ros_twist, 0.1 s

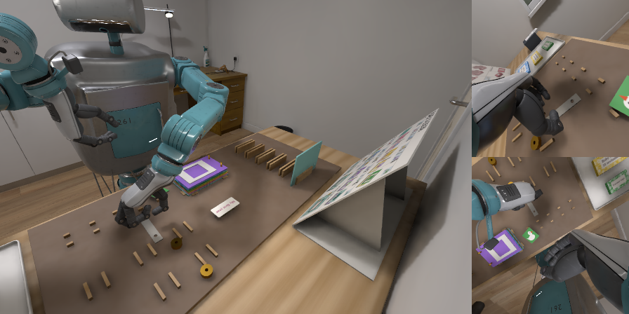R 390 -143 1011, -24 83 -50, 9 -49 -87, 12, tips 15 33 124, 21 61 125, 4 60 126. L 551 -163 839, 0 0 -100, 4 100 0, 16, tips 17 -25 106, 17 -69 108, 6 -43 74. Base. Camera 932 -276 1230, -59 62 -52, 71 70 4

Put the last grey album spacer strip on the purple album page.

right_twist: {linear: {x: 0.000, y: 0.000, z: 0.000}, angular: {x: 0.00, y: 0.00, z: 0.00}}
right_gripper: {position: 0.012}
right_thumb: {thumb_x: 0.000, thumb_y: 0.000, thumb_z: 0.000}
right_index: {index_x: 0.000, index_y: 0.000, index_z: 0.000}
right_middle: {middle_x: 0.000, middle_y: 0.000, middle_z: 0.000}
left_twist: {linear: {x: -0.001, y: 0.005, z: -0.075}, angular: {x: 0.00, y: 0.00, z: 0.00}}
left_gripper: {position: 0.017}
left_thumb: {thumb_x: 0.000, thumb_y: 0.000, thumb_z: 0.000}
left_index: {index_x: 0.000, index_y: 0.000, index_z: 0.000}
left_middle: {middle_x: 0.000, middle_y: 0.000, middle_z: 0.000}
cmd_vel: {linear: {x: 0.000, y: 0.000}, angular: {z: 0.00}}
